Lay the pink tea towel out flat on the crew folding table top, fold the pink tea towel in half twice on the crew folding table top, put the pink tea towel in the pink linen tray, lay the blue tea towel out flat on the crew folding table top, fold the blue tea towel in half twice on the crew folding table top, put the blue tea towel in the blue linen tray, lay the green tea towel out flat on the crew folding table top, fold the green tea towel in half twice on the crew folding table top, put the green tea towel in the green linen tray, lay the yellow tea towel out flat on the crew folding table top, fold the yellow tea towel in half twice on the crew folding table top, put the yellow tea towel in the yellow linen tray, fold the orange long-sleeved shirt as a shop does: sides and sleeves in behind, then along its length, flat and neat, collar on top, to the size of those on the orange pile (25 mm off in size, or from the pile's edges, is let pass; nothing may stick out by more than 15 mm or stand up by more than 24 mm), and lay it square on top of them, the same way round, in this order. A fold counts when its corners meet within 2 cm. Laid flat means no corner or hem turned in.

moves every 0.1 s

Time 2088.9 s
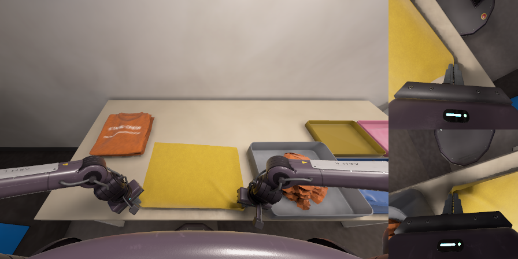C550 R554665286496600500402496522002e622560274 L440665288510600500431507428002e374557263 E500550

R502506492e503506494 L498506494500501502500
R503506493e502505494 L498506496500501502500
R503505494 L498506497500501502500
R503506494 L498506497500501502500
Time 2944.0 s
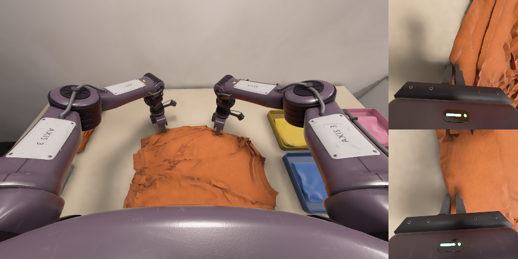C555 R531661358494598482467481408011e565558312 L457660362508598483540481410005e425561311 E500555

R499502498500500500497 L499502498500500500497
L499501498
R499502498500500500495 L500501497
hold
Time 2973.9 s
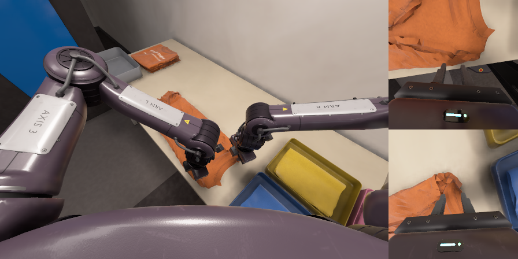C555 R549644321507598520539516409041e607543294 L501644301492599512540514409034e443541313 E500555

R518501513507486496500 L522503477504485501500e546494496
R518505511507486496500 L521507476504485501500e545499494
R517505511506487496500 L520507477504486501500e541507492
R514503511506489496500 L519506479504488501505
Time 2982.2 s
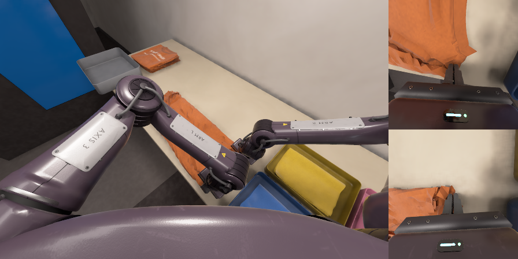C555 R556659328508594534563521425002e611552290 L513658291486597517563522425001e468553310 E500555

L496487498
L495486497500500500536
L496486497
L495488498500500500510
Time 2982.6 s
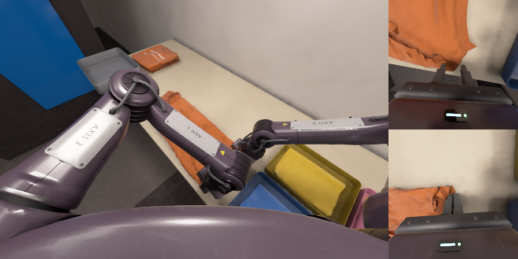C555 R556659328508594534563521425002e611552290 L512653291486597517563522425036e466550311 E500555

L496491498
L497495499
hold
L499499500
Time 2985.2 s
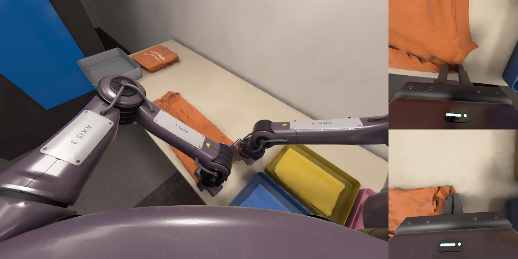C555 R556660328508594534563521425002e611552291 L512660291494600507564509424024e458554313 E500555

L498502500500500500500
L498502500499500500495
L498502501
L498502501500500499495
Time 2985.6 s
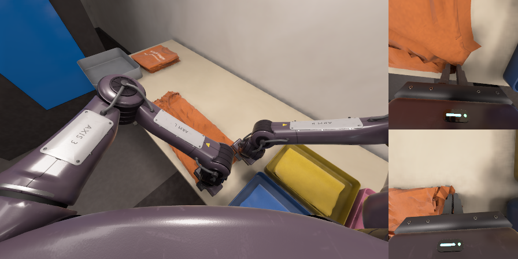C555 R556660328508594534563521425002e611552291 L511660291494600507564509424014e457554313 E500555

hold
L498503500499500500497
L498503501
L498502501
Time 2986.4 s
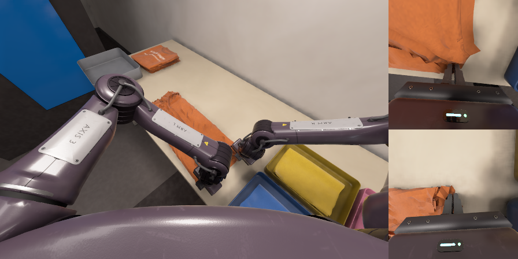C555 R556660328508594534563521425002e611552291 L511660292494600506564509424006e456554313 E500555

L497503501
hold
hold
L497503501
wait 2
R497501503 L497501501
R497498503500500500500 L497499501501500500500
R497494502 L498495500
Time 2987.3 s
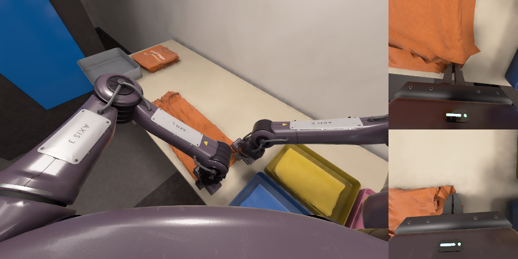C555 R555660329508594534563522425002e611552291 L510660292494600507564509424006e456554313 E500555

R500488498498500499500 L498489499501500500495
R501484497498500498500 L500485497501500501500
R501483497498500497500 L501482497
R501481498498500497500 L500480498
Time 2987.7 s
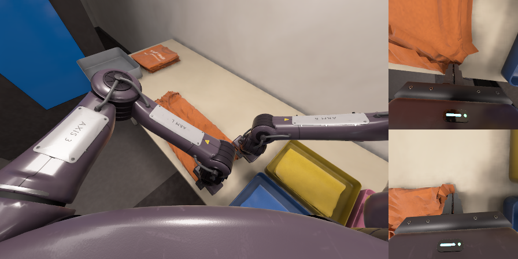C555 R556654328510594531564518425002e611549290 L511654291493599508564510424002e456551313 E500555

R500479499498501497500 L499477499
R500476500498501497500 L499475498
R499473500499500497500e495485505 L499474498e501475499
R499473498499500497500 L500475498e503469497
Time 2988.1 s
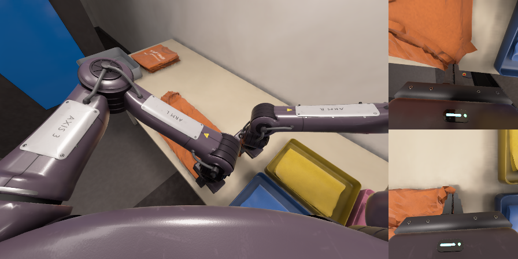C555 R556644328514595529564514424002e610544291 L511643291494599508564510424002e455543312 E500555

R500477498499500497500 L500477497e501476497
R500483498499500497500 L499483497e499484498
R499489500 L499489499e500487498
R498495500
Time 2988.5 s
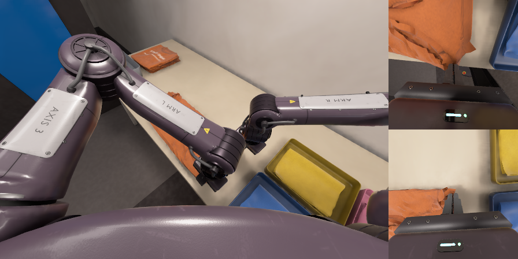C555 R556637328517594528564511424002e609540292 L511636291493599508564510424002e455534312 E500555

R499498499 L499498499
hold
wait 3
L499500498
hold
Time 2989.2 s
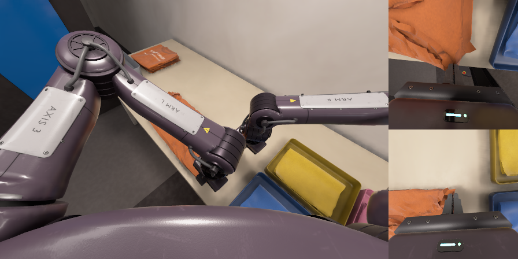C555 R556636328517594528564511424002e609540292 L511635290493599508564510424002e455534311 E500555

hold
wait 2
R499497499e497495502 L499497499
R499494499500500499500e495490503 L499494499
R499487499499500498500e493485503 L499488499e497487498
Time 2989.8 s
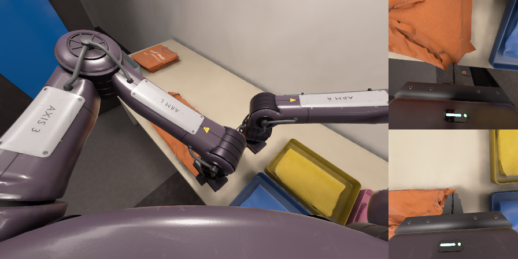C555 R556635328517594528564511424002e608537292 L511634290493599508564510424002e455533311 E500555

R498482499e492480502 L498483498499500499500e496478495
R498478499500501498500e491476501 L498479498498500499500e492479496
R498477499500501497500e490475501 L498478499498500499500e489485497
R498478500499500497500e490476500 L498478499498500499500
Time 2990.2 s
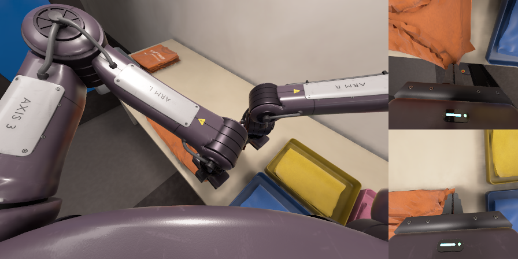C555 R556627328520594527564509424002e604527293 L510627290495600506564508424002e452525309 E500555

R499478501e493480498 L498478499499500499500
R499478501499500498500e493480497 L499477500499500499500
R498478500499500497500e489477497 L499477500498500499500e488484494
R497477500499500497500e487476497 L498478500498500499500e488478491
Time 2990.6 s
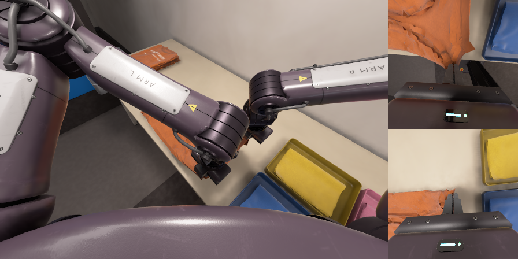C555 R556617329523594526564505424002e601517291 L510616291496600504564505423002e447518307 E500555

R496476501499500497500e487475496 L497478501499500498500e488481492
R497477502e486475494 L496478501499500498500
R497478502499500498500e487477493 L496478502498500499500
R497479502499500497500e489483495 L497479502498499499500
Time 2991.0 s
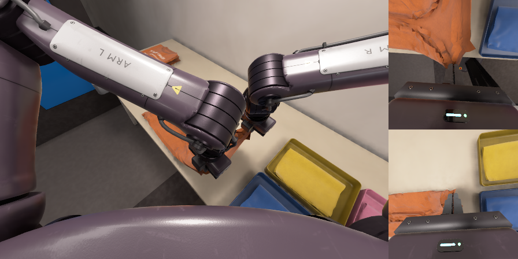C555 R555608330526593525565502424002e596507288 L509608291499600502564502423002e442512305 E500555

R498481502e491489497 L498481502
R498486501500500498500e493491497 L498486501499500500500
R499492499e493492498 L499492500
R499496499e495495499 L499497499
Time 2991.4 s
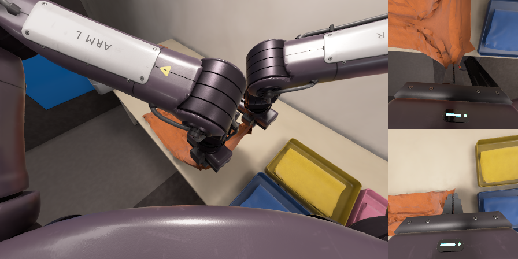C555 R554601331529593524565500424002e593502286 L509601293499600500565500424002e439510303 E500555

R499498499
L499499499
hold
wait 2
L499500498500500499500
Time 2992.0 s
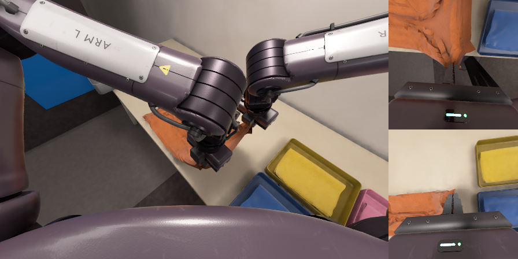C555 R554601331529593524565500424002e592502286 L509600293499600500565500424002e438509303 E500555

hold
hold
L499499499 B503503500
B510509500
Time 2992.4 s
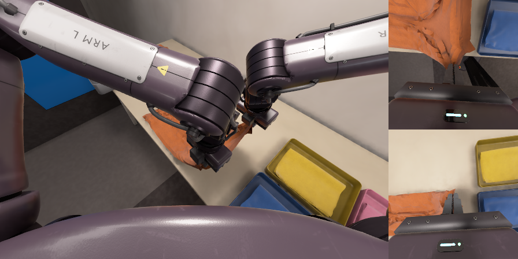C555 R554601331529593524565500424002e592502286 L509600293500600500564500424002e438510303 E500555

B519516500
B528523500
B536529500
B541534500
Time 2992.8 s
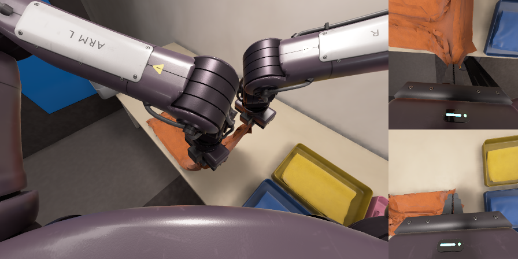C554 R552601333528593525565501424002e586502293 L506600294500600501564501424002e431510309 E500555

B544537500
B547540500
B548540500
B547539500
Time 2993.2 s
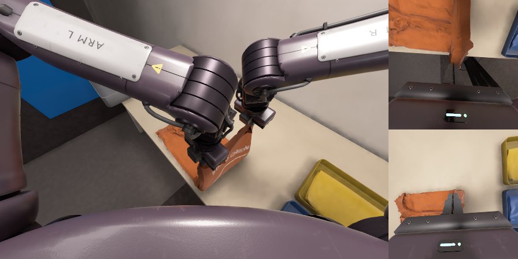C555 R552601332529593524565500424002e589502289 L507600294500600500565500424002e434510305 E500555

B545537500
B541534500
B537532501
B531526498
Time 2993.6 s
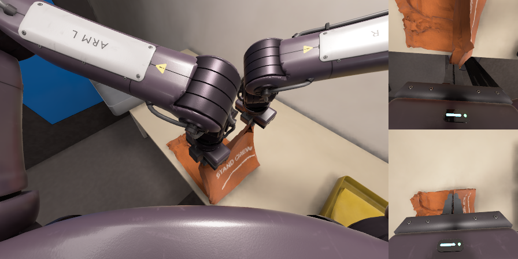C555 R554601332529593524565500424002e591502288 L508601294500600500565500424002e437511305 E500555

B523518499
B513511500
B504505500
hold
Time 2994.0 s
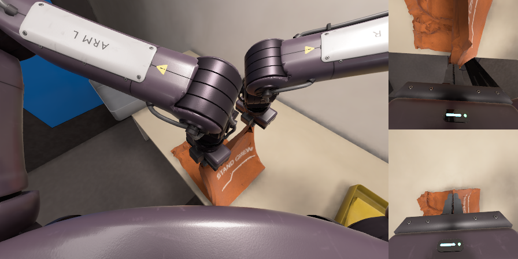C555 R554601332529593524565500424002e592502287 L508601294500600500564500424002e437511304 E500555

hold
hold
hold
hold
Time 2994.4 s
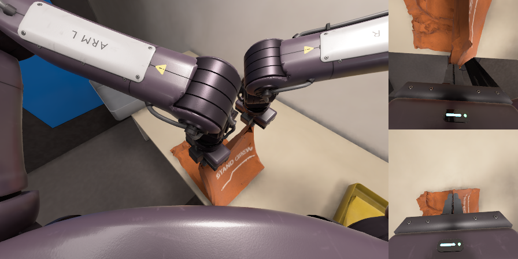C555 R553601332529593525565500424002e590502289 L508600294500600500565500424002e436511305 E500555

hold
hold
hold
L499501501
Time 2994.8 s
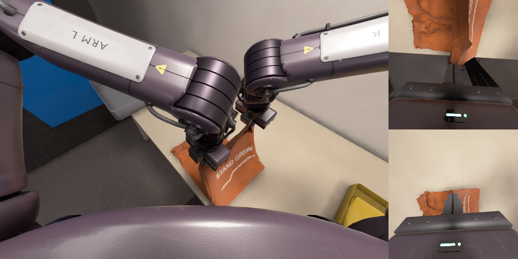C555 R553601332529593524565500424002e591502288 L508601294500600500565500424002e436511305 E500555

hold
hold
hold
hold
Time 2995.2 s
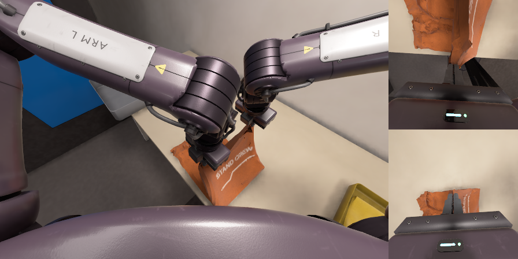C555 R553601332529593524565500424002e590502288 L508601294500600500565500424002e436511305 E500555

hold
hold
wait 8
B501501500
B509507500
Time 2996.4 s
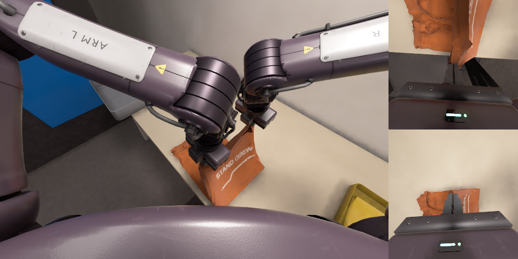C555 R553601332529593525565500424002e590502289 L508600294500600500565500424002e436511305 E500555

B520517500
B528523500
B528523500
B521517500
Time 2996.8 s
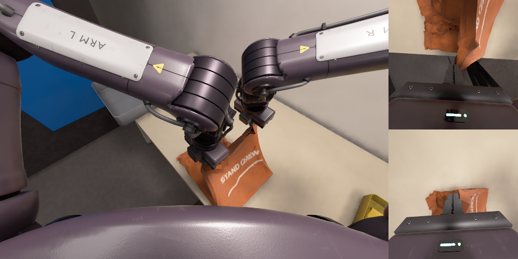C555 R553601332529593524565499424002e591502287 L507601294501600499565499424002e437511303 E500555

B510508500
hold
hold
R494502505
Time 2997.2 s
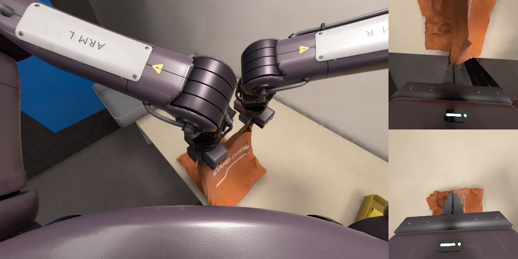C554 R551601334528593525565501424002e587502292 L506601296500600501564501424002e432511308 E500555

hold
hold
hold
hold
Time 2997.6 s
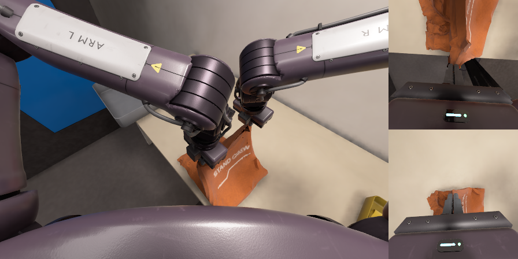C554 R551601333529593524565500424002e587502291 L506601295500600500565500424002e432511306 E500555

hold
hold
hold
hold
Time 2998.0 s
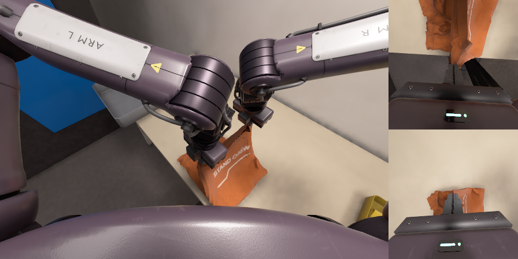C554 R551601333529593524565500424002e587502291 L506601296500600500565500424002e433511306 E500555

R497503502 L498503502
R495505505499500499500 L496505504499500499500
R493508509498500497500 L492509509497500498500
R490511512497500496500 L488512513496500497500
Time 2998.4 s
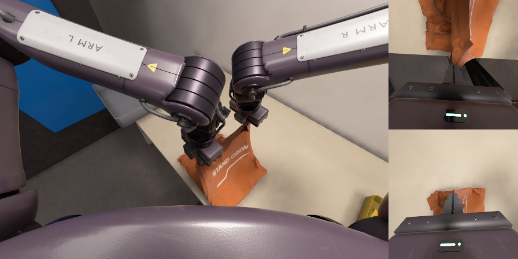C554 R549604336531592523565497424002e583503294 L504603298502600498564497424002e430513307 E500555

R489513514496500496500 L488514515496500497500
R489514514496500497500 L489514515496500497500
R489514514497500497500 L490514514496500497500
R489514513497500496500 L490514513497500497500
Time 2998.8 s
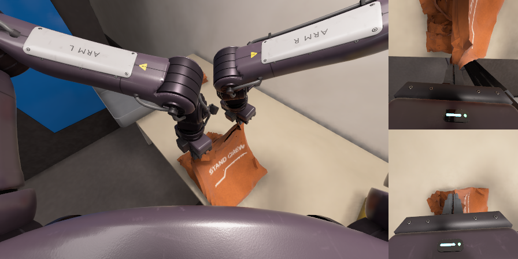C554 R545609341536592518564490424002e573507301 L500609304507599492564489424002e422518308 E500555

R489515513497500496500 L489516512497500497500
R490516512497500497500 L489517512497500497500
R492518512497500497500 L491518511497500497500
R493519511498500497500 L491519509497500498500
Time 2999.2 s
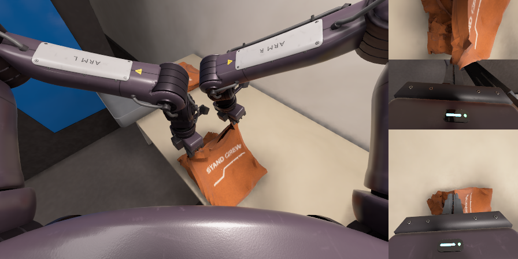C554 R541616346540590513563483425002e564512307 L496616308511599487563483424002e417524308 E500555

R492520510498500497500 L491519508497500498500e499507502
R491520510498500497500 L492519509497500497500e499507502
R491519510498500497500 L491519509497500497500
R492519511498499497500 L491519510497500498500
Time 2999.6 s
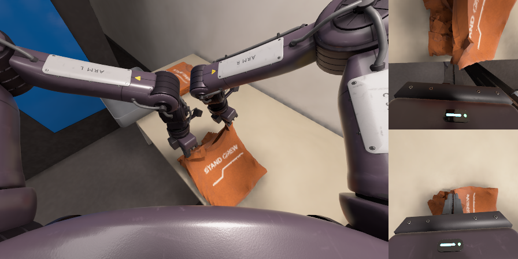C554 R538624350544589510562478425002e555519311 L492624311514597483563478425002e414529309 E500555

R493519511497499497500 L492520510497500498500
R493520510497500498500 L492520510497500497500
R492520509498500498500 L492521509497500497500
R492520509498500497500e487512503 L493521509498500498500
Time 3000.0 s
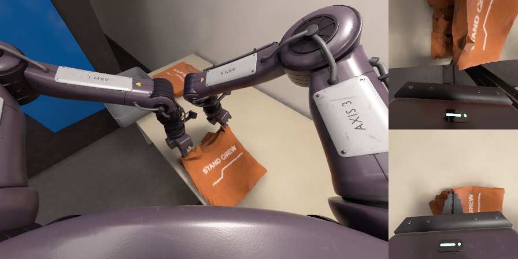C554 R535632353547588507562473426002e547527314 L489633315518596478562472426002e411534309 E500555

R492521509497500497500e486513502 L493521509498500498500
R492521509497500498500 L493521508497500498500
R493520509498500498500 L494520508497500498500
R493518508498500498500 L495518508498500498500
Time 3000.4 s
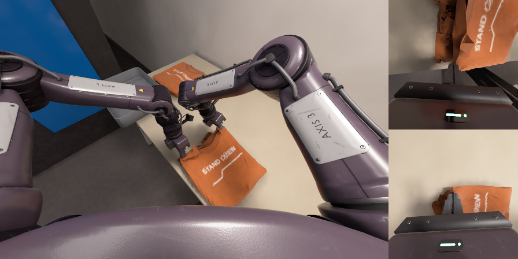C554 R533640356550587504561468427002e538536314 L487640318520595475561468427002e411540310 E500555

R495514506498500498500 L496514505498500498500
R496510504 L496509503
L498505502
hold
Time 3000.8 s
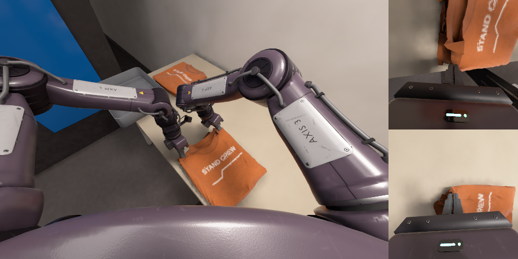C554 R532644357551586503560466428002e534541314 L486644319521594474560466428002e411542310 E500555

hold
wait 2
R499502502
R499503503 L499502502
R499504504 L498503503
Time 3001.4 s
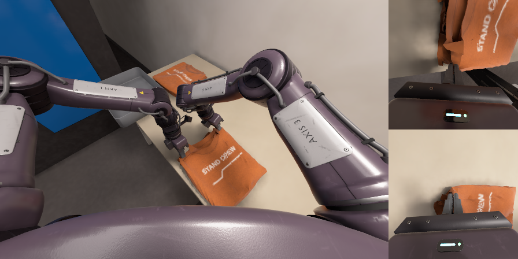C554 R531644357551586503560466428002e534541314 L486644319521594474560466428002e411542310 E500555

R499504504
L499502502
hold
hold
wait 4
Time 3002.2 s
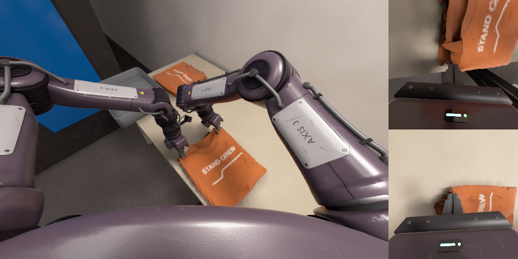C554 R532645358551586503560466428002e534542314 L486645320521594474560466428002e412543310 E500555

R499503503499500499500 L498503501499500499500
R498505503 L498504502
R496507502499500499500 L497506502498500499500
R496509503498500499500 L497508503498500498500
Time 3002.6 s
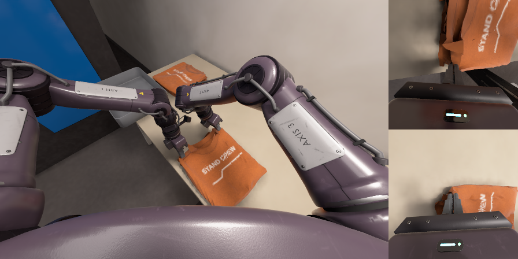C554 R531646358552585501560465428002e532544314 L486646320523593472560464429002e411543310 E500555

R496511504498500498500 L496510503497500497500
R496511504498500498500 L495511503497500497500e501503501
R496512504e501511500 L496511503497499498500e502502502
R497512504499499498500e502511500 L498510503497500498500
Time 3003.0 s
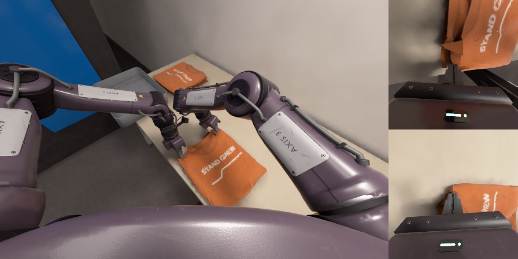C554 R530650359554584499559462429002e528551312 L484650321526591468559459431002e411546310 E500555

R497512504499499498500e501510499 L497511503497500498500
R497511503 L497511502497500498500
R497509504499500499500 L497510503498500498500
R497509503 L498511501498500498500
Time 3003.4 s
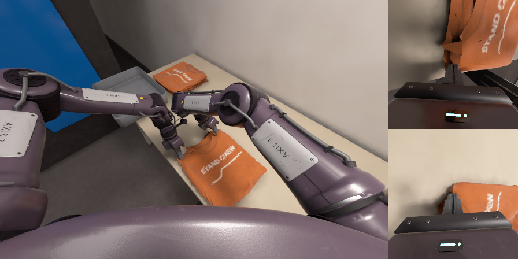C554 R529653359555584499559460430002e525556311 L484653321529589465557454432002e412548310 E500555

L498508501
R501503504 L498505502
hold
hold
L499502501
